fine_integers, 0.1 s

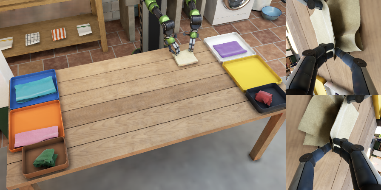R 648 -58 49, 57 36 -74, 63 39 67, 0, tips 0 -11 145, 12 6 147, -12 4 147. L 645 67 53, 58 -33 -74, -64 37 -67, 0, tips 0 9 145, 12 -6 147, -12 -4 147. Base. Camera 2161 -784 1393, -64 19 -74, 29 96 0
64808,-5754,4898,12868,23080,8962,0,0,-1058,14537,1152,636,14750,-1151,392,14674,64540,6738,5298,-13191,22782,-8809,0,0,918,14548,1151,-616,14683,-1152,-412,14677,0,0,0

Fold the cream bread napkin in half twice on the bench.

64239,-5604,4907,12984,22931,8976,35,0,-283,14228,1152,-178,14422,-1151,-195,14449,64163,7028,5658,-13039,22868,-8882,0,0,178,14196,1152,74,14385,-1152,247,14384,-1,18,-3
